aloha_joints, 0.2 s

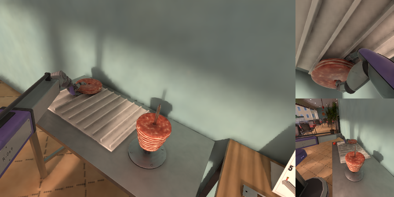R joints -52 83 267 -23 -44 -125, 668 653 63, 94 29 -18, -24 18 -95, 57, tips 15 16 122, 24 89 123, 7 88 123, -8 31 78, -18 32 70. Torso joints 580. Base. Camera 232 -296 725, 63 54 -56, 73 -67 17
[-0.915, 1.452, 0.267, -0.405, -0.770, -2.189, 0.61, 0.015, 0.016, 0.122, 0.024, 0.089, 0.123, 0.007, 0.088, 0.123, -0.008, 0.031, 0.078, -0.018, 0.032, 0.070, 0.580, 0.000, 0.000, 0.000]

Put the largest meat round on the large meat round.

[-0.940, 1.459, 0.277, -0.510, -0.845, -2.231, 0.59, 0.015, 0.017, 0.122, 0.023, 0.088, 0.123, 0.007, 0.088, 0.123, -0.008, 0.031, 0.078, -0.018, 0.033, 0.070, 0.581, 0.000, 0.000, 0.000]
